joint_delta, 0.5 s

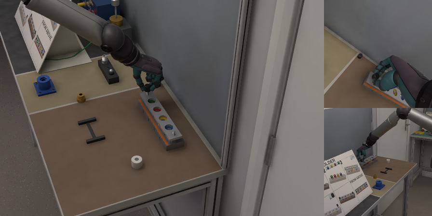R joints -29 65 -34 72 -110 -21 136, 729 123 77, 0 -1 -100, 99 10 0, 11, tips 15 33 124, 24 61 125, 6 58 126, -10 42 56, -22 42 51. Torso joints 779. Base. Camera 391 -1077 1021, 24 73 -64, 95 -30 1

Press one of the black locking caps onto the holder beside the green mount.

R506508508496509508490489t500509498i499495499m500495498r500500500l501500500 B500500500
